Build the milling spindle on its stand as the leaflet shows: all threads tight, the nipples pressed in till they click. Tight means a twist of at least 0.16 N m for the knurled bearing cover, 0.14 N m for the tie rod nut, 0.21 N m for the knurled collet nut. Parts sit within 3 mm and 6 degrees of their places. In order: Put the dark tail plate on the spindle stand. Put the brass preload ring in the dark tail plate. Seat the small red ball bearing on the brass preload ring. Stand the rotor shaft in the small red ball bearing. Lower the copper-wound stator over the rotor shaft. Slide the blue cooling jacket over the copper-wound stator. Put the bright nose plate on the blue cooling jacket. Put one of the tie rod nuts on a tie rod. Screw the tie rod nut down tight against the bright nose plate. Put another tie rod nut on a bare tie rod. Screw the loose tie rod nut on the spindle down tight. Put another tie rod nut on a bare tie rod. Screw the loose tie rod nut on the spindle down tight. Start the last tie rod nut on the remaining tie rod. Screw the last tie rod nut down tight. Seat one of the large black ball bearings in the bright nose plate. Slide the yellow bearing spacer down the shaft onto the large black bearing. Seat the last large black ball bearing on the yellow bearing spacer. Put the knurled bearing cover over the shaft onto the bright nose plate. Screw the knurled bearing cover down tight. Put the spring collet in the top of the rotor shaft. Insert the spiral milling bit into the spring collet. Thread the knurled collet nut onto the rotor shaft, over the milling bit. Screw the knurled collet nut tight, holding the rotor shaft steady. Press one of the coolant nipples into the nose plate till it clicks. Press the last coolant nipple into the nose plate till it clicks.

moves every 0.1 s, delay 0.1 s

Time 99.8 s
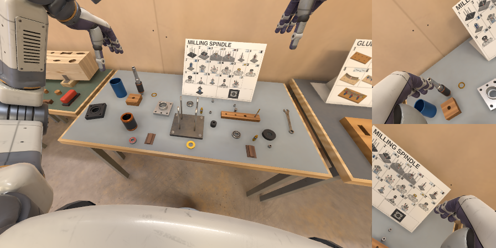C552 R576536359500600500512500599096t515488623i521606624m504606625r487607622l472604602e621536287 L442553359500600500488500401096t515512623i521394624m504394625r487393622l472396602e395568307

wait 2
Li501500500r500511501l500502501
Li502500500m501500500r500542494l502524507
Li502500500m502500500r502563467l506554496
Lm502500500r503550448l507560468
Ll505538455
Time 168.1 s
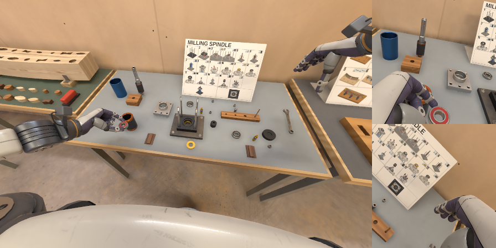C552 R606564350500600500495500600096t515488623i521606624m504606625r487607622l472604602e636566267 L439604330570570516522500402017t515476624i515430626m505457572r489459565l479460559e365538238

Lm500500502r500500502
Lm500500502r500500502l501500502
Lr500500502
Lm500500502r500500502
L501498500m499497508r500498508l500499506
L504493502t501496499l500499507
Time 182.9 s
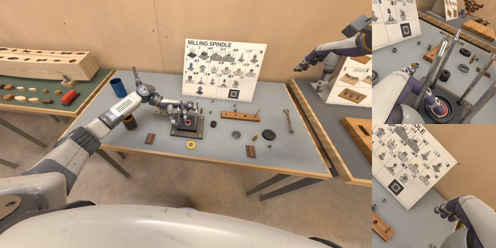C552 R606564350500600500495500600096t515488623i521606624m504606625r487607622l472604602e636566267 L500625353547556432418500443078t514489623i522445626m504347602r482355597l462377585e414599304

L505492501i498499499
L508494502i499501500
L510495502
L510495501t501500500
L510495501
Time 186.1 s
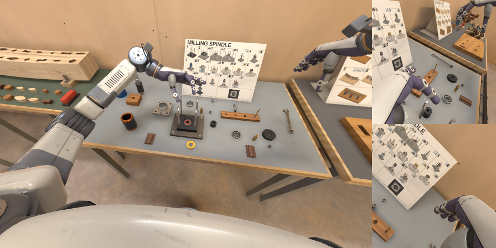C552 R606564350500600500495500600096t515488623i521606624m504606625r487607622l472604602e636566267 L505585354547556432418500443094t509496624i521427625m504347602r482355597l462377585e413584313

hold
L500500500
Lt501501500i500499500
Lt502504500i500495501m501502503r500502502
Lt501506501i501488502m501513512r501520515l502508508
Lt503511501i502477501m502527518r504572519l508541520
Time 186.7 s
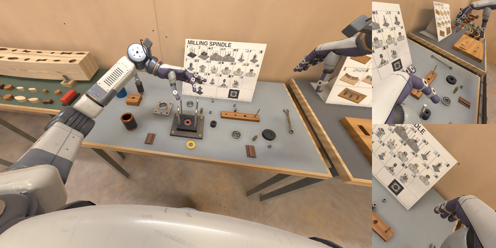C552 R606564350500600500495500600096t515488623i521606624m504606625r487607622l472604602e636566267 L505583354548556432418500443096t511498624i521423626m504348604r483357599l462377585e413584313

Lt504512500i502477499m502532517r507597485l515575501
Lt504509498m501531510r506575455l514570470
Li501491497m500520505r504531452l509539459
Lm500511502
hold
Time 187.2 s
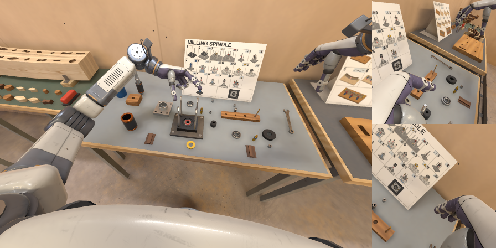C552 R606564350500600500495500600096t515488623i521606624m504606625r487607622l472604602e636566267 L505583354548556432418500443096t515511623i524398625m506391625r490459570l479461567e413584313

Lt500501500r500500498
Lt500499501i500499500m500502500l500500496
L496498503501499501500t500482502i500510500m500512500e496494501
L491494508503498502500t500483501m500512500
L483490516506495504500i500510499m500512500
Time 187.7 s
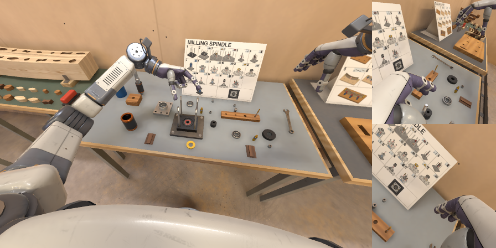C552 R606564350500600500495500600096t515488623i521606624m504606625r487607622l472604602e636566267 L504583355548557433419500442085t515502625i524404626m506401625r490460566l479461560e412583313

L474488524509492507500t500491499i500509499m500512500
L466488530511491509500t500486500i500511500m500512500
L462490532511490510500t500485500i500513500m500512500
L461492533511489511500i500512500m500512500
L460493534511489511500t500499500i500502500m500502500
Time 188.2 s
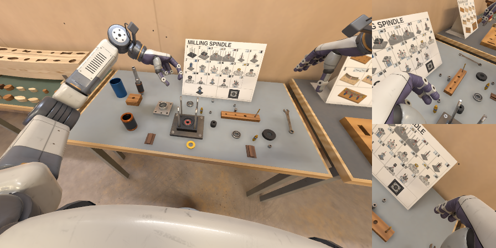C552 R606564350500600500495500600096t515488623i521606624m504606625r487607622l472604602e636566267 L488578369547574451428500430046t515482624i524422625m506420625r490460566l479461559e407574313

L460494534511490512500t501487498i499506499m500507499r500500498l500500498
L460496533511490512500t500498500i500503500m500503500r500500499l501500500e490479499
L460497533510489513500t501486497i499510499m500509498r500500498l500500499e492481499
L459498533510489513500t499504501i501499501m500499501r500500501l500500501e495484500
L461500533509490513500t499505501i501498501m500500501
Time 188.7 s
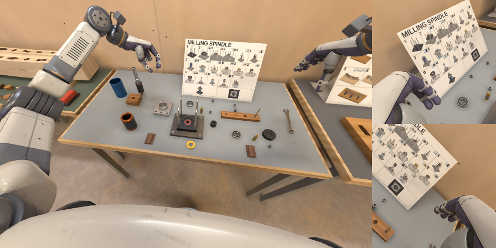C552 R606564350500600500495500600096t515488623i521606624m504606625r487607622l472604602e636566267 L466576388536590475443500418026t516471623i523431625m506429624r490460565l479461558e401564312

L461502533508489514500
L461503534508489515500
L462504533508489515500
L464508531507490514500
L467512529506490513500
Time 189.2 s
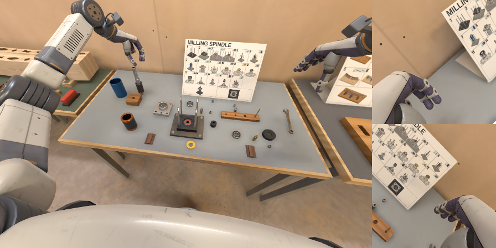C552 R606564350500600500495500600096t515488623i521606624m504606625r487607622l472604602e636566267 L444578406515599493460500408036t515478624i524428626m506428626r490460566l478461559e402558314

L475515523505492511500
L483513516504494509500
L492509509502497506500
hold
L500501501
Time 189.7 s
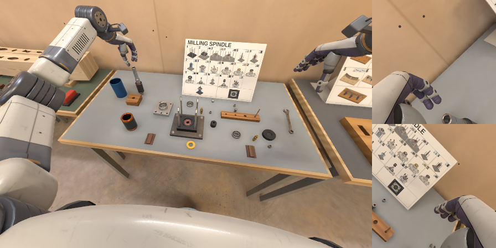C552 R606564350500600500495500600096t515488623i521606624m504606625r487607622l472604602e636566267 L434584415500600500470500405036t515478624i524428626m506428626r490460566l478461559e406557316

hold
hold
L500503500
L501507500
L501513500
L501518500
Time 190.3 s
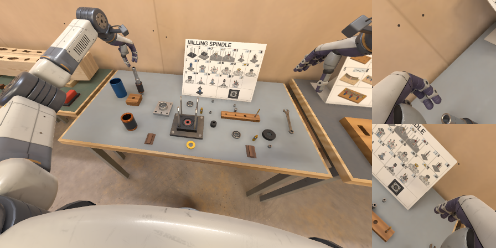C552 R606564350500600500495500600096t515488623i521606624m504606625r487607622l472604602e636566267 L434585415500600500470500405036t515478624i524428626m506428626r490460566l478461559e406558316

L500519500e497507497
L500516500e496504496
L500512499
L501508500
hold
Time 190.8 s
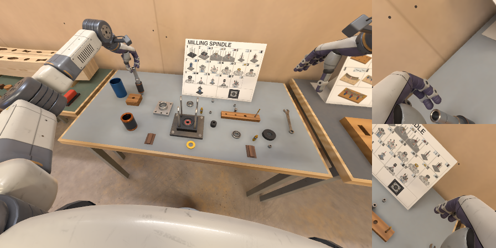C552 R606564350500600500495500600096t515488623i521606624m504606625r487607622l472604602e636566267 L434593415500600500470500405036t515478624i524428626m506428626r490460566l478461559e404560315

hold
L500500500
hold
Lt500499500i500503500m500502500
Lt500495500i500507500m500505500
Li500507500m500505500
Lt500495500i500507499m500506500
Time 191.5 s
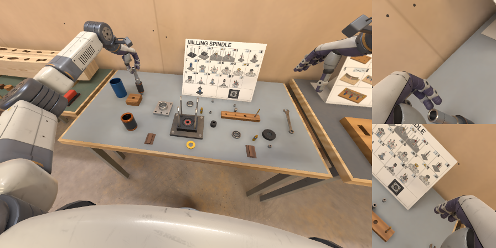C552 R606564350500600500495500600096t515488623i521606624m504606625r487607622l472604602e636566267 L434594415500600500470500405032t515477624i524431626m506430626r490460566l478461559e404561315

Lt500496500i500507499m500506500
Lt500496500i500506500m500506500
Lt500496500i500505500m500506500
Lt500496500i500505500m500506500
Lt500501500m500506500
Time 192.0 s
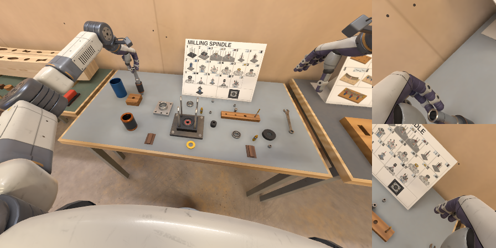C552 R606564350500600500495500600096t515488623i521606624m504606625r487607622l472604602e636566267 L434594415500600500470500405015t515470624i524441626m506439626r490460566l478461559e404561315

Lt501492498i499504499m500504498
Lt502478492i497509496m500508495r500500497l501499498
Lt504466485i497514494m499513492
Lt504466485i497515493m499515492r500500497l501500497
Li496516493m499517491r500500497l500500498
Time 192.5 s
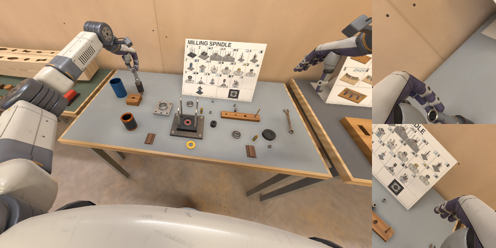C552 R606564350500600500495500600096t515488623i521606624m504606625r487607622l472604602e636566267 L434594415500600500470500405010t515467624i524443625m506441625r490460564l479460558e404561315

Lr500500497l500500498
Lr500500497l500500498
Li498516493r500500497l501499498
hold
Lt504468485r500499497l500499498
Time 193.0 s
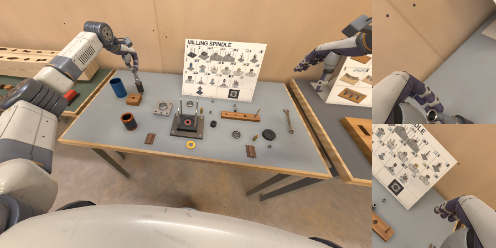C552 R606564350500600500495500600096t515488623i521606624m504606625r487607622l472604602e636566267 L434594415500600500470500405010t515467624i523444625m505441625r490460560l479460554e404561315

hold
hold
Lr499499499l500499498
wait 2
Lr500498499
L500498500
L500495500
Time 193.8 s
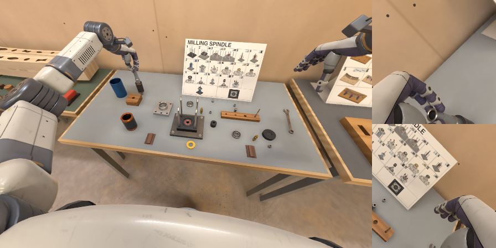C552 R606564350500600500495500600096t515488623i521606624m504606625r487607622l472604602e636566267 L434594415500600500470500405009t515466624i525444625m506441625r490457556l478458551e404561315

L500488500
L501478499
L501473499
L501474499
L500482499
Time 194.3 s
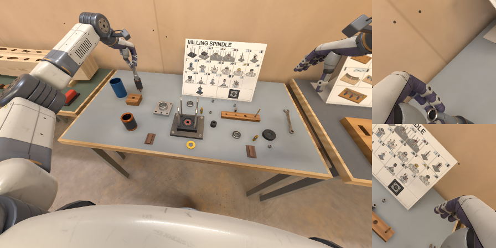C552 R606564350500600500495500600096t515488623i521606624m504606625r487607622l472604602e636566267 L434587415500600500470500405009t515466624i525444625m506441626r490457556l478458550e405558315

hold
hold
hold
Lt503469486m499518490
hold
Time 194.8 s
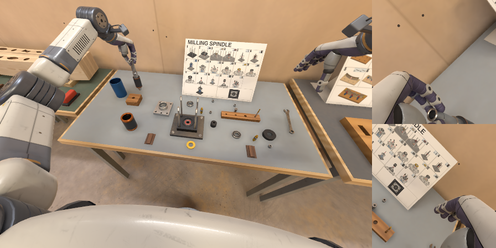C552 R606564350500600500495500600096t515488623i521606624m504606625r487607622l472604602e636566267 L434584415500600500470500405008t515466623i525444625m505441626r490457556l478458550e405557316

L501496499
Lt500475488i496512495m505524487
Lt498479490i497509496m506528484
Lt497481491i498506498m505525486
Lt501480490i499503499
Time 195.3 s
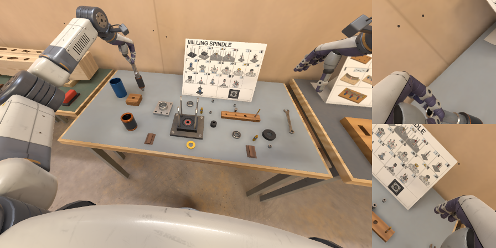C552 R606564350500600500495500600096t515488623i521606624m504606625r487607622l472604602e636566267 L434584415500600500470500405000t515458622i521456621m504434629r490457556l478458550e405556316

L501496498500499500500t501478489i501497501
L504490495500497500500i501495502
L509482491501495500500
L518473484501493500500t502479490i501494503
L525468477500490501500
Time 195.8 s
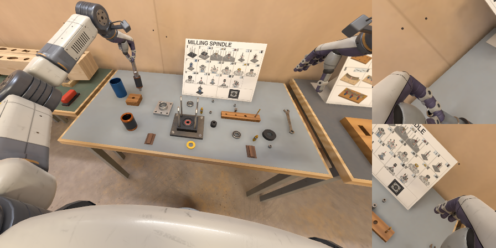C552 R606564349500600500495500600096t515488623i521606624m504606625r487607622l472604602e636566266 L437580412500600501475501403000t513458622i521457620m507432629r490457556l478458550e404556315

L531465472500488501500
L534466470501487501500i502493503m497532482
Re500500500 L536468468501487501500e504485503
L536470467500487501500t502480490i502492504m497533481e510483506
L537471467500486502500e515483508
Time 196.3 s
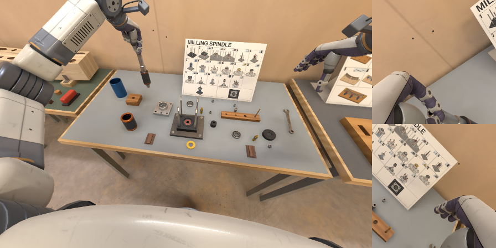C552 R606564350500600500495500600096t515488623i521606624m504606625r487607622l472604602e636566267 L453564398498600502497502400000t515458622i521457620m507432629r490457556l478458550e403550315

L538473466500486502500e518483509
L539474466500487501500
L540476465500487501500
L540478465500487502500t500481491i502492503e528472509
L540480465499487502500e527459504
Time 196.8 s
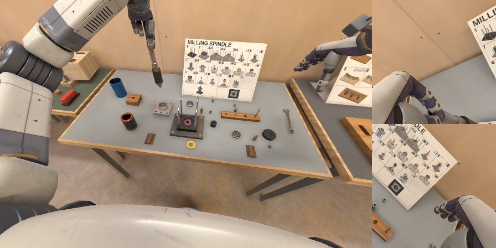C552 R606564350500600500495500600096t515488623i521606624m504606625r487607622l472604602e636566267 L473552381495600503521504402000t515458622i522456621m506432629r490457556l478458550e413542320

L541482464499487502500e529453500
L541486464500487502500t499481491i502491504e533455498
L540492464500487501500e535457495
L539499465499486501500i502490504m498533481e537460493
L536511468499486501500e537466492
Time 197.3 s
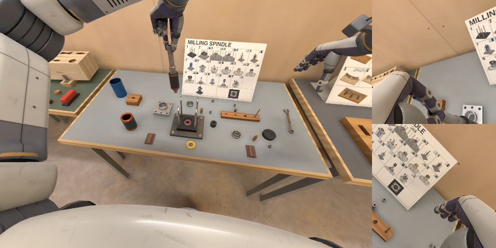C552 R606564350500600500495500600096t515488623i521606624m504606625r487607622l472604602e636566267 L494546362492600501544505410000t516457622i522456621m506432629r490457556l478458550e429520320

L531521473500487502500e535473492
L522529481500490501500e528481493
L513532488500492501500e521487494
L505531495499495500500e514490495
L501529498e509492496
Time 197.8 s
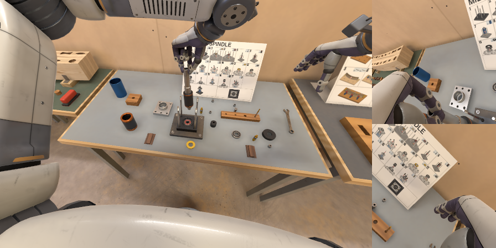C552 R606564350500600500495500600096t515488623i521606624m504606625r487607622l472604602e636566267 L507561351489599499560506420000t515458622i522456621m507432629r490457556l478458550e445508316

L500529499500499500500e506499500
L500530499t498481491m498532481e504508505
L500529499e503512507
L500524500e502511506
L500516500e502508504
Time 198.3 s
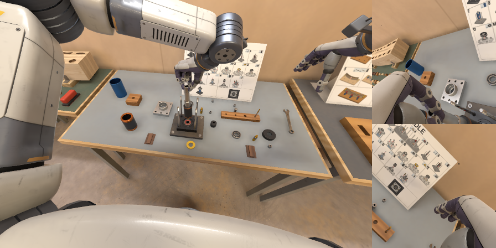C552 R606564350500600500495500600096t515488623i521606624m504606625r487607622l472604602e636566267 L507577351489599498561506421000t515458622i522456621m506432629r490457556l478458550e448509317

L500508499e501505502
L500502499e500501501
hold
hold
hold
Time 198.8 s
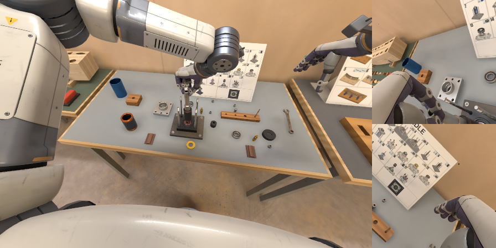C552 R606564350500600500495500600096t515488623i521606624m504606625r487607622l472604602e636566267 L507582351489599499561506421000t515458622i522456621m506433629r490457556l478458550e449512319

Lt497482491
hold
L501498500
L501500500501500501500
L502503501
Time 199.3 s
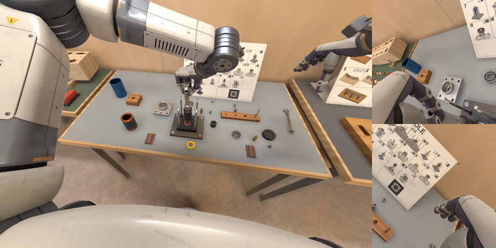C552 R606564350500600500495500600096t515488623i521606624m504606625r487607622l472604602e636566267 L507582351489599499561506421000t515458622i522456621m506433629r490457556l478458550e449512319

L502504501501500501500
L502505501501500501500
L501505500
L500505499
L500508499
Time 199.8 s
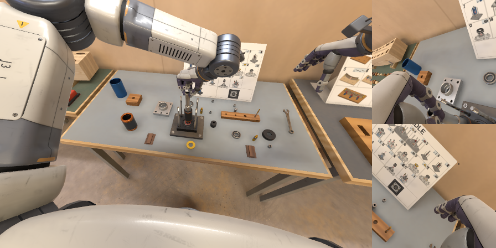C552 R606564350500600500495500600096t515488623i521606624m504606625r487607622l472604602e636566267 L507584352487599501561508421000t514458622i522455621m506433628r490457556l478458550e451513320

L500510500
L500511500
Lt498481491i501495502
L500508499
hold
hold
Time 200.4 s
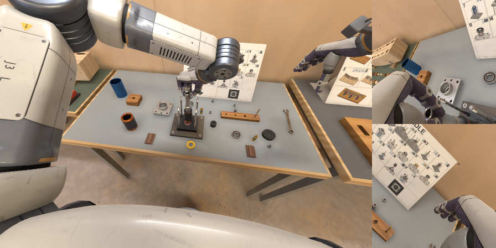C552 R606564350500600500495500600096t515488623i521606624m504606625r487607622l472604602e636566267 L507585353487599501561509421003t513460622i523451623m506434627r490457556l478458550e451514321

L500506500
L500503500
L500500499
L500497499t499479491i500498501m499531482
L501495499500500501500
L502495500m499533480
L502495500501500502500
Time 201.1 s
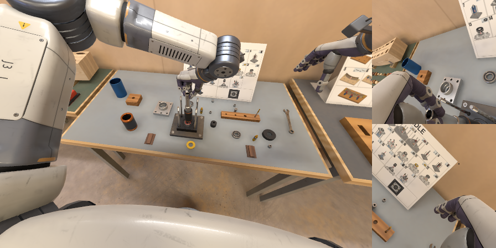C552 R606564350500600500495500600096t515488623i521606624m504606625r487607622l472604602e636566267 L508585352487599500561508421004t513462623i523451624m506435627r490457556l478458550e451514320

L502496499501500503500t500476489
L503497499501500503500
L503497499501500503500
hold
hold
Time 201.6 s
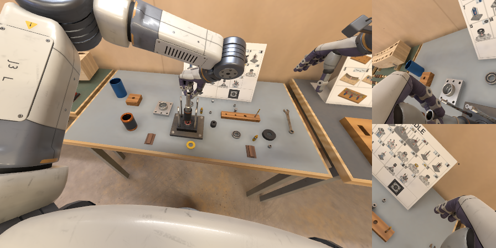C552 R606564350500600500495500600096t515488623i521606624m504606625r487607622l472604602e636566267 L509584352483598502561512421004t513463623i523451624m505437626r490457556l478458550e454513319

hold
hold
hold
L500499500
hold
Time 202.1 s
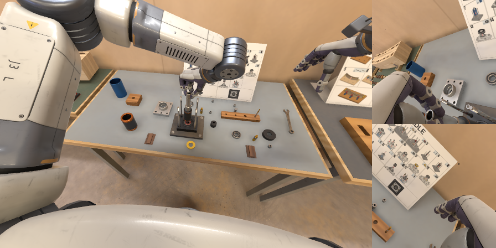C552 R606564350500600500495500600096t515488623i521606624m504606625r487607622l472604602e636566267 L509584352482598502560512421004t513463623i523451624m505437626r490457556l478458550e455513319

hold
hold
L500497500
L499497501499500499500
L499497501498500499500
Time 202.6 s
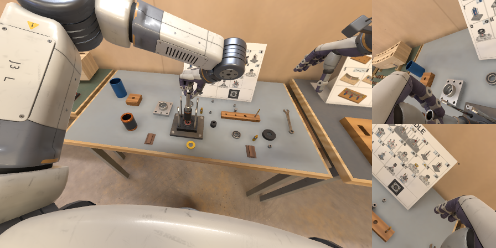C552 R606564350500600500495500600096t515488623i521606624m504606625r487607622l472604602e636566267 L508584352482598502560512421005t513463623i523451624m505437626r490457556l478458550e455514319

L499498501498500499500
hold
hold
L500497500500500500500
hold
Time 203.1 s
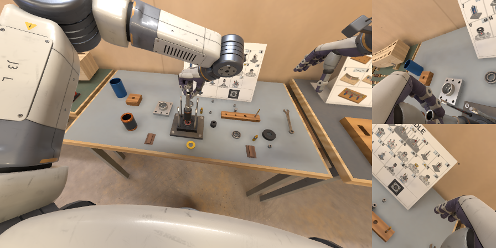C552 R606564350500600500495500600096t515488623i521606624m504606625r487607622l472604602e636566267 L508584353484599499561509421005t513463623i523451624m505437626r490457556l478458550e453514320

hold
L501498499
L502498499t501475489i500499500
L503498499
hold
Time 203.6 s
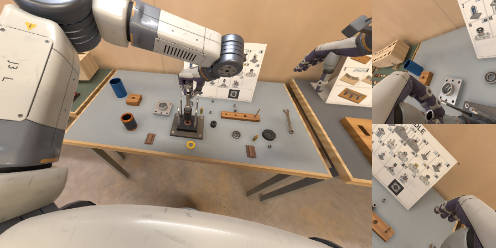C552 R606564350500600500495500600096t515488623i521606624m504606625r487607622l472604602e636566267 L508584353484599499561509421004t513463623i523451624m505437626r490457556l478458550e453514320

L501498499
hold
hold
hold
hold
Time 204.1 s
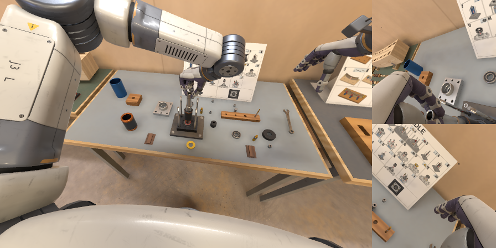C552 R606564350500600500495500600096t515488623i521606624m504606625r487607622l472604602e636566267 L509584352484599499561509421005t514463623i523450623m505437626r490457556l478458550e454514320

hold
hold
hold
hold
hold
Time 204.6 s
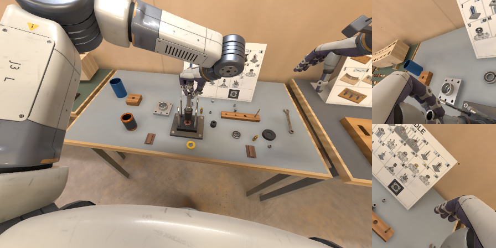C552 R606564350500600500495500600096t515488623i521606624m504606625r487607622l472604602e636566267 L509584352484599499561509421005t514463623i523450623m505437626r490457556l478458550e454514320

hold
hold
hold
hold
hold
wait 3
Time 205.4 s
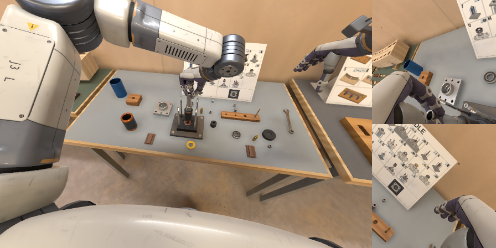C552 R606564350500600500495500600096t515488623i521606624m504606625r487607622l472604602e636566267 L509584352484599499561509421005t514463623i523450623m505437626r490457556l478458550e454514320

hold
hold
hold
L500498498
Le501497498
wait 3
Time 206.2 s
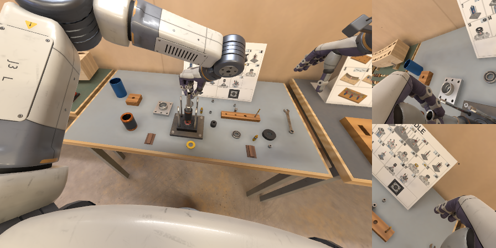C552 R606564350500600500495500600096t515488623i521606624m504606625r487607622l472604602e636566267 L509584352484599499561509421005t514463623i523450623m505437626r490457556l478458550e454513319

L500498499
hold
L500499499
L500500499
L500500499
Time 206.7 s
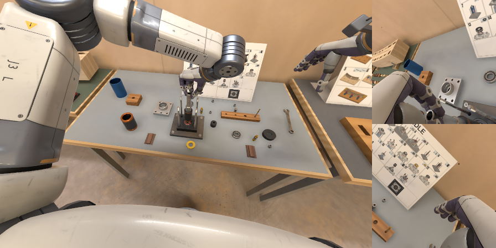C552 R606564350500600500495500600096t515488623i521606624m504606625r487607622l472604602e636566267 L509584352484599499561509421005t514463623i523450623m505437626r490457556l478458550e454513319

L500500499
L501500499
hold
L500499500
L500498500
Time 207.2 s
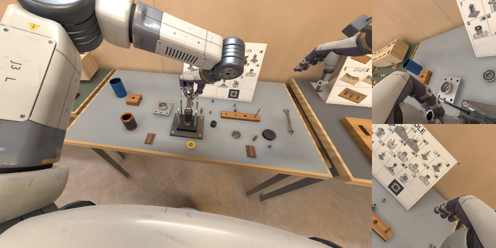C552 R606564350500600500495500600096t515488623i521606624m504606625r487607622l472604602e636566267 L509585352484599499561509421005t514463623i523450623m505437626r490457556l478458550e454514320

hold
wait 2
L500499500
L499501500
L499503500
L499502500
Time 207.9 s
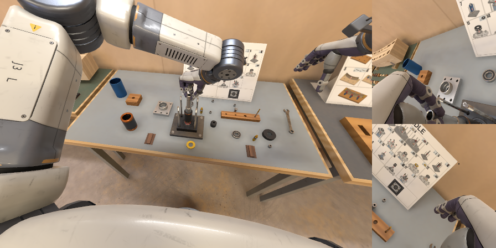C552 R606564350500600500495500600096t515488623i521606624m504606625r487607622l472604602e636566267 L509586352484599499561509421005t514463623i523450623m505437626r490457556l478458550e454515320

hold
L500499500
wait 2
L500500499t500480492m500521489
Lt500493498m500509497
Lt500501500m499499500
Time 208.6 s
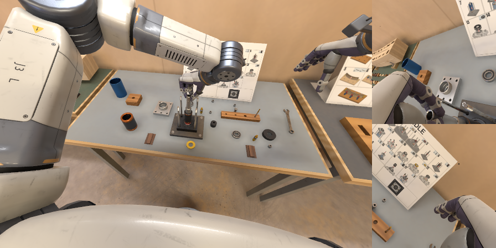C552 R606564350500600500495500600096t515488623i521606624m504606625r487607622l472604602e636566267 L509587352484599499561509421005t514463623i523450623m506437626r490457556l478458550e454515320

Lt500503500i500497500m499498499
Lt500505500i500494500m500496499
Lt501516500i502478501m501487498r500502504l500502504
Lt501514500i501479501m501487498r500501504l500501503
Lt501509500i501482501m501494499r500502507l501502505
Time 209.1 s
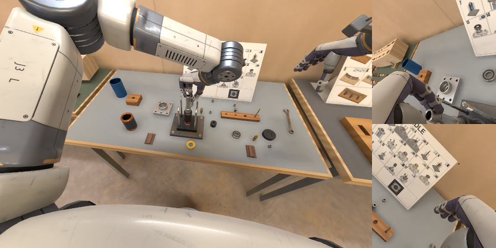C552 R606564350500600500495500600096t515488623i521606624m504606625r487607622l472604602e636566267 L509587352484599499561509421020t514470624i523442624m505429626r490457557l478459551e454515320

Lt501503501i500494501m501503500r500501504
Li500499501r500500503l500500502
Lr500500502l500500502
Lr500500502
Lr500500502l500500502
